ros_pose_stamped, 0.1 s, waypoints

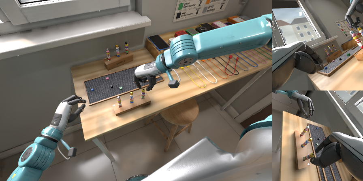R 441 -227 100, 0 -1 -100, 77 64 0, 10, tips 15 29 124, 15 65 125, 7 44 73. L 519 21 55, 50 -64 -59, -54 30 -79, 2, tips 15 -38 124, 21 -55 125, 4 -56 125. Base. Camera 165 -36 525, 52 -29 -80, -49 -87 0
right_pose: {position: {x: 0.4414, y: -0.2273, z: 0.0999}, orientation: {x: 0.423, y: 0.906, z: -0.003, w: 0.003}}
right_gripper: {position: 0.0103}
right_thumb: {thumb_x: 0.0152, thumb_y: 0.0292, thumb_z: 0.1241}
right_index: {index_x: 0.0150, index_y: 0.0646, index_z: 0.1254}
right_middle: {middle_x: 0.0067, middle_y: 0.0444, middle_z: 0.0725}
left_pose: {position: {x: 0.5193, y: 0.0215, z: 0.0550}, orientation: {x: -0.389, y: 0.801, z: -0.445, w: 0.093}}
left_gripper: {position: 0.0024}
left_thumb: {thumb_x: 0.0148, thumb_y: -0.0381, thumb_z: 0.1242}
left_index: {index_x: 0.0210, index_y: -0.0553, index_z: 0.1253}
left_middle: {middle_x: 0.0042, middle_y: -0.0556, middle_z: 0.1254}
base: {forward: 0.0000, left: 0.0000, turn_left: 0.000}

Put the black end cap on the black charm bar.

right_pose: {position: {x: 0.4531, y: -0.2167, z: 0.1149}, orientation: {x: 0.423, y: 0.906, z: -0.003, w: 0.003}}
right_gripper: {position: 0.0055}
right_thumb: {thumb_x: 0.0153, thumb_y: 0.0304, thumb_z: 0.1241}
right_index: {index_x: 0.0150, index_y: 0.0621, index_z: 0.1255}
right_middle: {middle_x: 0.0057, middle_y: 0.0431, middle_z: 0.0740}
left_pose: {position: {x: 0.5199, y: 0.0209, z: 0.0554}, orientation: {x: -0.389, y: 0.801, z: -0.445, w: 0.093}}
left_gripper: {position: 0.0023}
left_thumb: {thumb_x: 0.0146, thumb_y: -0.0385, thumb_z: 0.1243}
left_index: {index_x: 0.0210, index_y: -0.0555, index_z: 0.1254}
left_middle: {middle_x: 0.0043, middle_y: -0.0559, middle_z: 0.1249}
base: {forward: 0.0000, left: 0.0006, turn_left: 0.000}
